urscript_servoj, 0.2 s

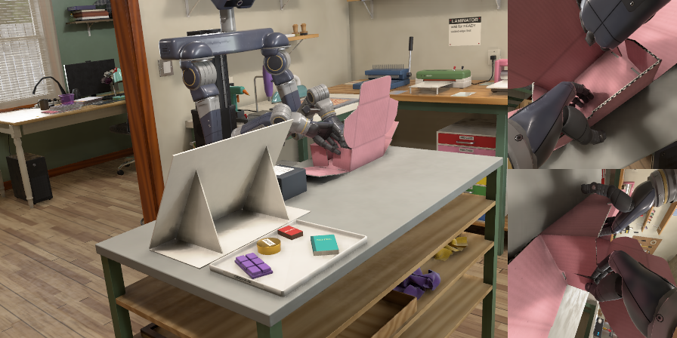R joints -6 16 -11 98 32 -60 -95, 543 0 920, 79 5 -61, -6 100 0, 0, tips 15 40 124, 20 52 126, 3 53 125, -13 46 119, -27 49 109. L joints 33 17 -55 112 3 -94 24, 436 122 872, -12 -1 -99, -99 2 12, 71, tips 15 -6 124, 21 -93 125, 4 -92 124, -13 -87 122, -28 -89 109. Torso joints 588. Base. Camera 1661 -1440 1385, -71 65 -27, 69 71 -9
servoj([-0.1034, 0.2863, -0.1991, 1.7188, 0.5660, -1.0514, -1.6609]) # right
rq_move(255) # right
set_thumb([0.015, 0.040, 0.124]) # right
set_index([0.020, 0.052, 0.126]) # right
set_middle([0.003, 0.053, 0.125]) # right
set_ring([-0.013, 0.046, 0.119]) # right
set_little([-0.027, 0.049, 0.109]) # right
servoj([0.5768, 0.3034, -0.9586, 1.9562, 0.0581, -1.6359, 0.4249]) # left
rq_move(66) # left
set_thumb([0.015, -0.006, 0.124]) # left
set_index([0.021, -0.093, 0.125]) # left
set_middle([0.004, -0.092, 0.124]) # left
set_ring([-0.013, -0.087, 0.122]) # left
set_little([-0.028, -0.089, 0.109]) # left
set_torso([0.588])
set_base([0.000, 0.000, 0.0000])

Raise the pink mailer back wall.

servoj([-0.1059, 0.2912, -0.1991, 1.6756, 0.5641, -1.0577, -1.6460]) # right
rq_move(254) # right
set_thumb([0.019, 0.068, 0.110]) # right
set_index([0.019, 0.034, 0.117]) # right
set_middle([0.004, 0.045, 0.120]) # right
set_ring([-0.012, 0.047, 0.121]) # right
servoj([0.5613, 0.3297, -0.9473, 1.9202, 0.0946, -1.6642, 0.4351]) # left
rq_move(69) # left
set_thumb([0.015, -0.007, 0.124]) # left
set_index([0.021, -0.091, 0.126]) # left
set_middle([0.004, -0.092, 0.125]) # left
set_torso([0.586])
set_base([0.000, 0.000, -0.0003])
